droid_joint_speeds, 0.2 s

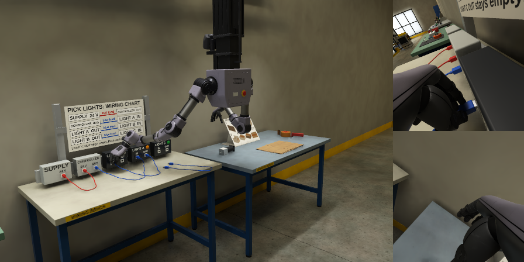R joints -3 0 141 0 -101 0, 380 -269 243, 0 0 -100, 100 0 0, 96, tips 15 -12 123, 26 105 124, 5 106 125, -16 106 122, -40 102 103. L joints 14 33 57 -11 -58 101, 461 686 68, 27 9 -96, 10 -99 -7, 7, tips 14 -33 124, 21 -57 126, 5 -54 125, -12 -42 56, -28 -40 51. Torso joints 605. Base. Camera -1450 1647 677, 72 -66 -19, -68 -73 -3

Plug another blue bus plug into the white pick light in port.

[0.06, 0.06, -0.04, 0.04, 0.00, 0.04, 0.00, 0.000, 0.000, 0.000, 0.000, 0.000, 0.000, 0.000, 0.000, 0.000, 0.000, 0.000, 0.000, 0.000, 0.000, 0.000, 0.07, -0.04, -0.06, -0.04, 0.02, 0.00, 1.00, 0.000, 0.000, 0.000, 0.000, 0.000, 0.000, 0.000, 0.000, 0.000, 0.000, 0.000, 0.000, 0.000, 0.000, 0.000, 0.000, 0.000, 0.000, 0.00]
